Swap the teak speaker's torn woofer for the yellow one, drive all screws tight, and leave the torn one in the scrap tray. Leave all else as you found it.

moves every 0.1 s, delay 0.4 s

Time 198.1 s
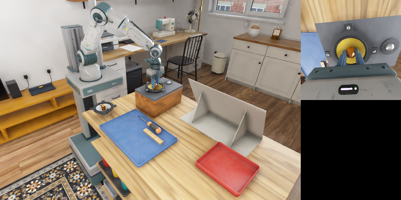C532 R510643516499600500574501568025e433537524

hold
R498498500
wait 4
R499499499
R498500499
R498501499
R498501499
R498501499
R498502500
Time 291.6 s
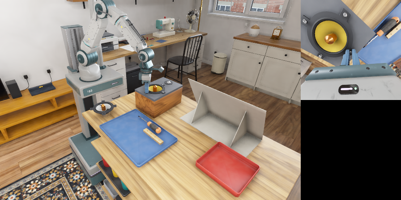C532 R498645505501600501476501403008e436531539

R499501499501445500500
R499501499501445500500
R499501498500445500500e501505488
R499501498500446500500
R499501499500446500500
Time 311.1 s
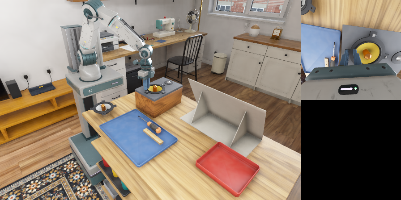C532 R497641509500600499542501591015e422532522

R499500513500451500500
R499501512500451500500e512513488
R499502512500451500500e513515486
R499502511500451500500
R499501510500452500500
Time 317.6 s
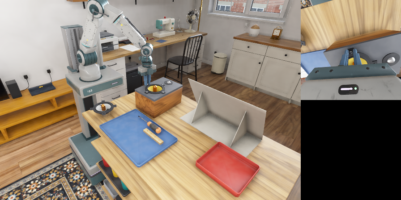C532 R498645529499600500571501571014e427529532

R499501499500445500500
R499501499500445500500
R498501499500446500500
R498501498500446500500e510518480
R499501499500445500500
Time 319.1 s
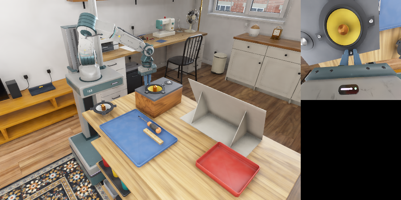C532 R499645530501600500428501430014e418549499

hold
R498501498500524501493e520498511
R498500498500547501500
R499500499500555500500
R499500498500555500500
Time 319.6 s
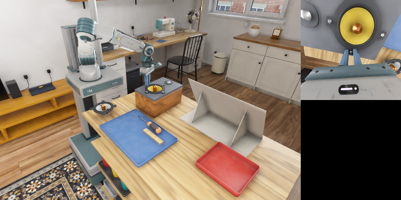C532 R499645530502600501451501413014e418552496

R499500498500555500497
R498500498500555500505e520488525
R499500498500555500500
R499499498500555500500
R498500499500555501500
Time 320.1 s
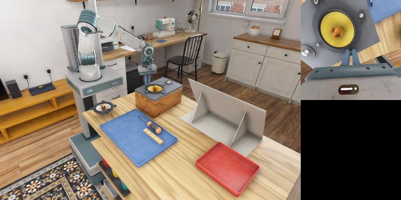C532 R499645529501600500400501502008e420542507

R498500499500554501500
R498500499500554500500e519495522
R498499499500555500500
R498499499500555500500
R498499499500554501500
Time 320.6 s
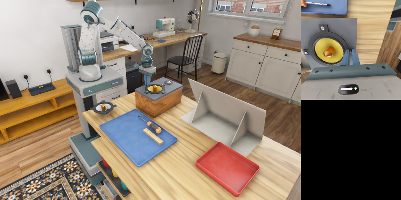C532 R499645529500600499443501582009e423534519

R498500499500554501500
R498500499500555500500
R498500499500555500500e516501517
R498500499501554500500
R498500500501554500500
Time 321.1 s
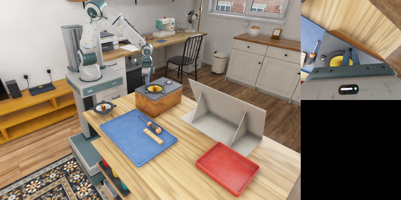C532 R498645529499600499542501591009e426530529

R498500500500555500500
R498500499500555500500
R498500499500554500500
R498500499500554500500
R498500499500555500500
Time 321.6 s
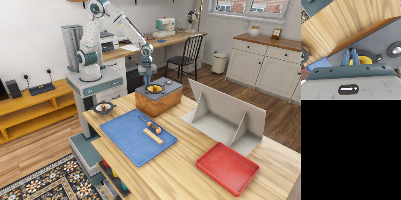C532 R498645529499600500600501509009e428528538

R498500499501555500500e515504514
R498500499501555500500
R498500499500555501500
R498500499500551501500
R498500499500531500500
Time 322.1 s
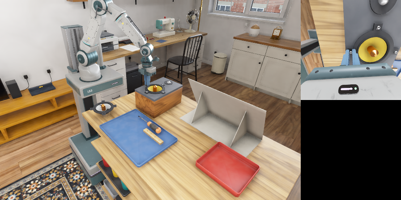C532 R498645530500600501558501419009e431527545

R498500499500507500515
R498500499500478500506
R499500499500455500500
R500501498500446500500e507506488
R500501498500445500500
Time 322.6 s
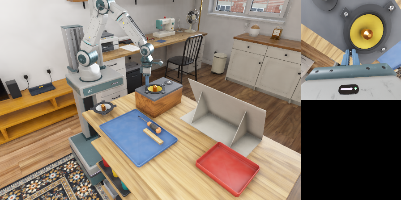C532 R498645530500600501498501400024e433527550

R499500498501446500500
R499500500501446500500
R499501499500445500500
R499501499500445500500
R499501499501445500500
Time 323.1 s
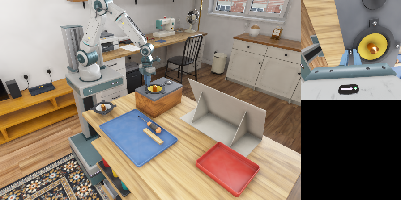C532 R498645530499600501578501437015e430527543

R499501499501445500500
R498501498500445500500e507509485
R498501499500445500500
R499501499501446500500
R499501499501446500500
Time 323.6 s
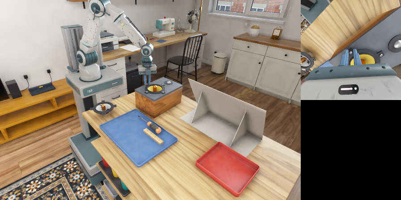C532 R498645529499600500593501535015e428528536

R498501498500445500500
R498500498500445499500e508513482
R499500499500445499500
R499501499500446500500
R499501500500446500500
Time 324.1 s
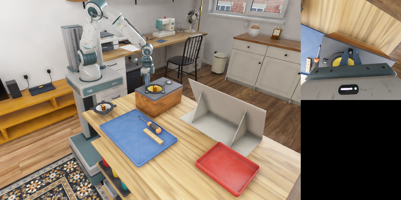C532 R498645529499600499516501599015e425531527

R499500499500445500500
R498500498500445500500e511520479
R498501499501445500500
R499501499501446500500
R499501499500446500500
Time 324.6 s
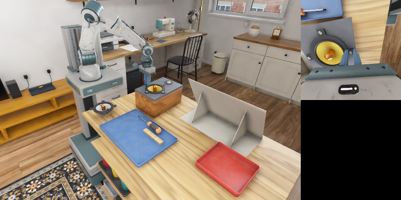C532 R499645529501600499423501564015e422536516

R498501499500445500500
R498501499500445500500e514524483
R499501498500445499500
R499501498500449500500
R498501499500469500500
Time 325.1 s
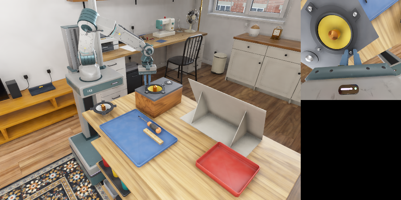C532 R499645530501600500410501456015e419545503

hold
R499500499501499500500
hold
R499501499500500500500
R499501499500504500493
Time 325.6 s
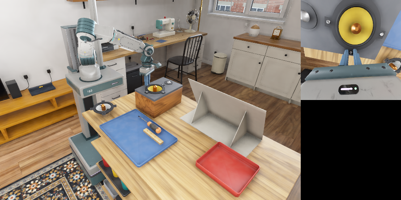C532 R499645530501600500450501413015e418552496

R499501499500523500500
R499501499500544500500e520489519
R499501499500553500500
R499501498500555500497
R499501498500555500505
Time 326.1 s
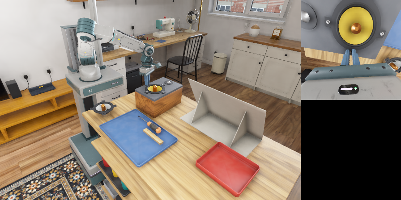C532 R499645530501600501438501421009e418551497

R499501498499555500500e521488525
R498500498499555501500
R498500498500554500500
R498500498500554500500
R498500498500555500500
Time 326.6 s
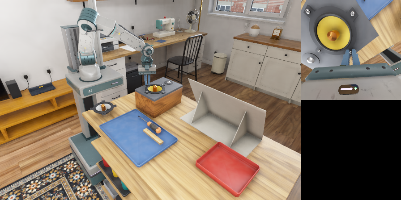C532 R499645529501600499403501523008e420541508

R498500498500555501500
R498500498500555501500
R498500499500555500500e519498520
R498500499500554500500
R498500499501554500500
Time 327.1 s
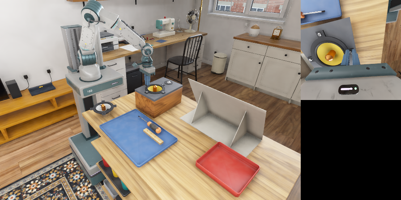C532 R499645529500600499461501592008e423533521

R498500499501555500500
R498500499500555500500
R498500499500554501500
R499501500500554501500
R499501500500555500500
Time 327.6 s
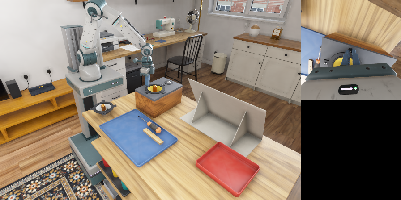C532 R498645529500600500560500580008e426530531

R499501499500555499500e515503515
R499501499501555500500
R499501499501554500500
R499500499500554500500
R499500499500555500500
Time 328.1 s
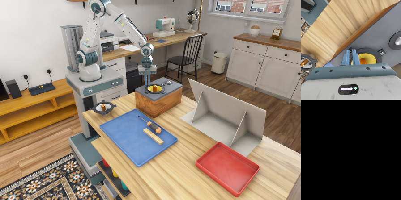C532 R498645529499600500599501488008e429528539

R499500499500555500500
R499500499500554500500
R499500499499551500500
R499500499499532500500
R499500499500507500514
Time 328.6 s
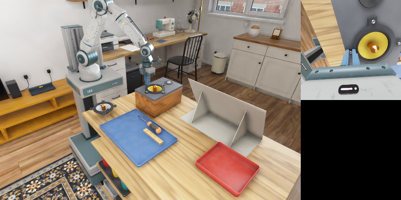C532 R498645530500600502540502408008e432527546

R498500499501478500506e507504495
R498501499500456500500
R499501498500447499500
R499501499501445500500
R499501499501445500500
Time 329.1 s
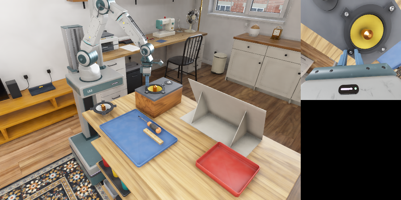C532 R498645530500600501507501400014e432527549

R499501499500445500500
R499501499500445500500
R499500499500445500500e507507487
R499501498500445500500
R498501498501445500500
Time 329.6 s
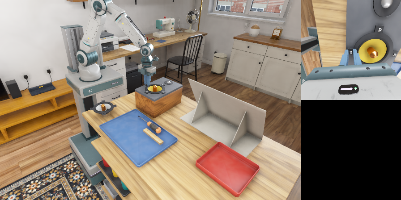C532 R498645530499600500593501464014e430527542

R498501499501446500500
R498501499500446500500
R498501499500445500500
R499500499500445500500e508512483
R499500499500445500500
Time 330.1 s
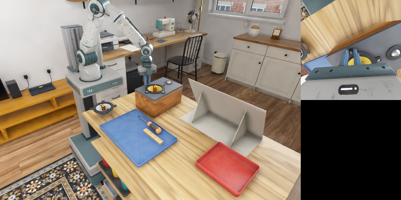C532 R498645529499600500584501554014e427528534

R499501498500445500500
R499501499501446500500
R499500499501446500500
R499500498500445500500
R499501498500445500500e511518480
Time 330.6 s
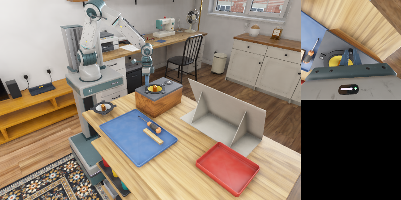C532 R498645529500600499495501600014e424532525

R499501499500446500500
R499501498500446500500
R498501499500445500500e512521481
R498501499500445500500
R498500499501445500500
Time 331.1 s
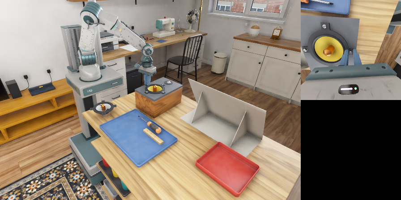C532 R499645529501600499407501537014e421538513

R499500500501445500500
R499501499500446499500e515525484
R499501499500450499500
R498501499500469500500
R499501499500489500500
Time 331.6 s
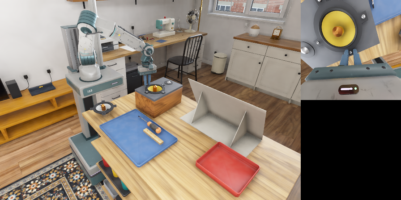C532 R499645530501600500421501438014e419547501

R499501499
hold
hold
hold
R499501499500523500493
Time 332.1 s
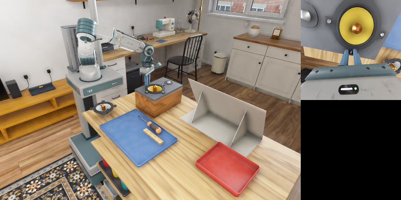C532 R499645530501600501451501413014e418552496

R499501499500546500500
R499500499500554500500e521485523
R498500499500555500500
R498500498500555500497
R498500498500555501505
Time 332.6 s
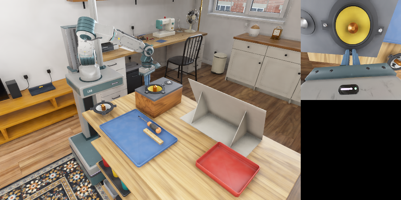C532 R499645530501600500424501435009e418548500

R498500499500555501500
R498500499500555500500e520492525
R498500499500555500500
R498500499500552500500
R498500499500539501500
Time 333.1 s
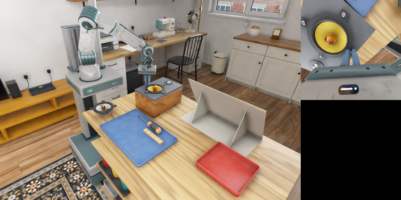C532 R499645529501600499409501542008e421539511

R498500499500526500500
R498500499501519500500
R498500499501517500500
R498500499500518500500
R498500499500521500500
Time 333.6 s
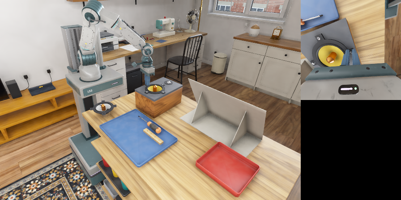C532 R499645529500600499460501591008e423533521

R499501499500533500500
R499501499500547501500e519500515
R499501499500553500500
R499501499501552500500
R498501499500539500500
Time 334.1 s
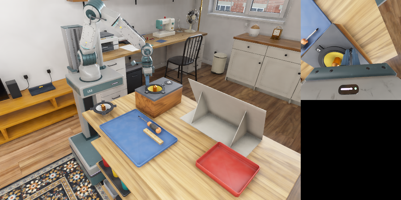C532 R498645529500600499503501600008e425531526

R498500499500525500500
R498500499500519500500
R498500499500518500500
R498500499500518500500
R498500499501521500500
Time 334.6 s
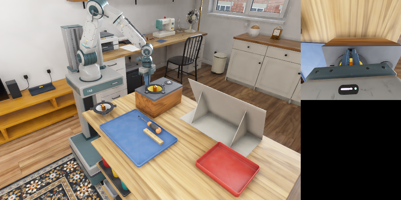C532 R498645529499600499574501568008e427529533

R498500499501534500500
R498500499500547500500
R498500499500553500500
R498500499500554500500e516503515
R498500499500554500500
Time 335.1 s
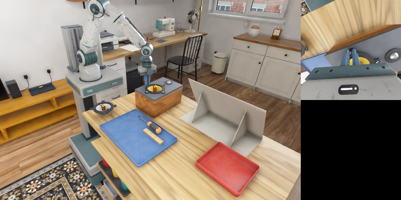C532 R498645529499600501596501528008e428528536

R498500499500555500500
R498500499500555500500
R498500499500555500500
R499500499500555500500
R499500499500551500500
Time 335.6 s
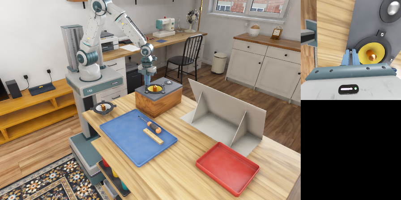C532 R498645530500600501574501433008e431527544

R499500499500531500500
R499500499500510500500
hold
R499500499501500500500
hold
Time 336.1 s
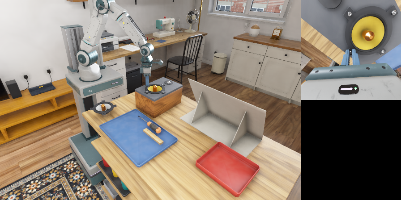C532 R499645530501600501494501400008e433527550

R499500499500496500514
R499500499500477500506e507505496
R498501498500456500500
R498501497500447500500
R499501499501445500500
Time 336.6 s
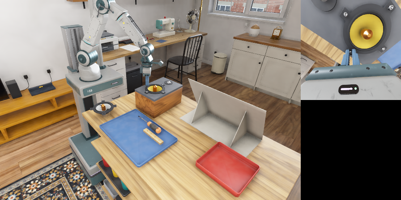C532 R499645530500600501495501400022e433527550

R499501500501445500500
R499501499500445500500
R499501499500445500500
R499501499501446500500
R499501498501446500500e507508485
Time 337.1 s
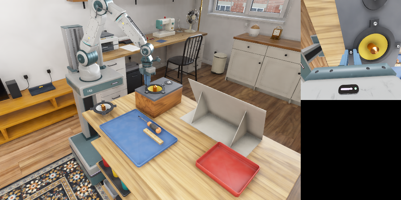C532 R498645530499600501578501437014e430527543

R499500498500445500500
R498500499500445500500
R498501500501445500500
R499501499501445500500
R499501498500446500500e508512483
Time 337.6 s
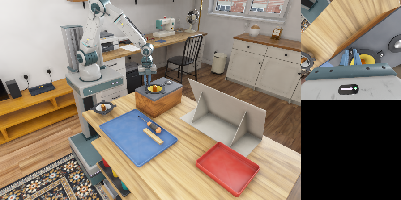C532 R498645529499600500593501536014e428528535

R499501499500446500500
R498501498500445500500
R499501499501445500500
R499500499501445500500
R499500499500446500500
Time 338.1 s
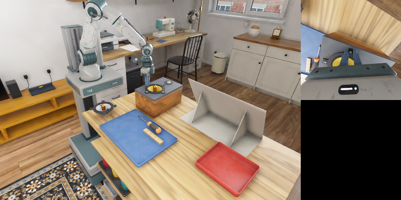C532 R498645529499600499516501599014e425531526

R498501499500446500500e510517481
R498501499500445500500
R498501498500445500500
R499501499500445500500
R499501499501446500500e512523480
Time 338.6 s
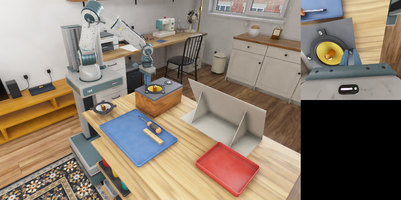C532 R499645529500600499423501564014e422536515

R498500499501446500500
R498501498500445500500
R499501499500445499500e515525484
R499501499501449500500
R498501498500469500500
